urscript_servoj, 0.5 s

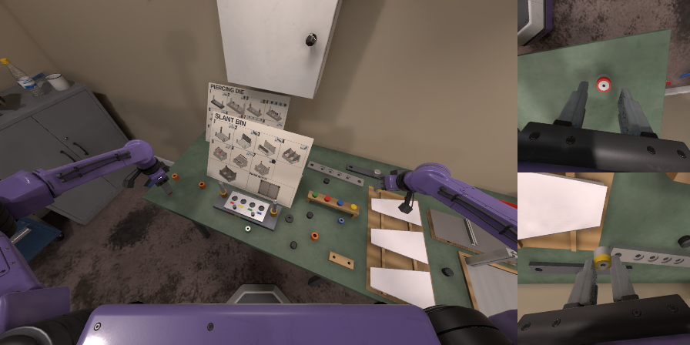R joints 152 91 11 104 -91 -56 38, 512 -488 91, 47 -2 -88, 4 100 0, 23. L joints 101 61 57 87 -61 -79 3, 529 392 60, 1 0 -100, 67 74 0, 44. Torso joints 784. Base. Head 0 52. Camera 125 -1 673, 62 0 -79, 0 -100 0
servoj([2.6600, 1.5823, 0.1961, 1.8205, -1.5829, -0.9797, 0.6550]) # right
rq_move(193) # right
servoj([1.7659, 1.0657, 0.9931, 1.5237, -1.0585, -1.3768, 0.0602]) # left
rq_move(136) # left
set_torso([0.784])
set_base([0.000, 0.000, 0.0000])
set_head([0.0012, 0.9063])

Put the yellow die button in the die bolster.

servoj([2.4627, 1.2867, 0.3144, 2.1404, -1.7876, -0.9510, 1.2673]) # right
rq_move(254) # right
servoj([1.7653, 1.0659, 0.9931, 1.5233, -1.0586, -1.3763, 0.0593]) # left
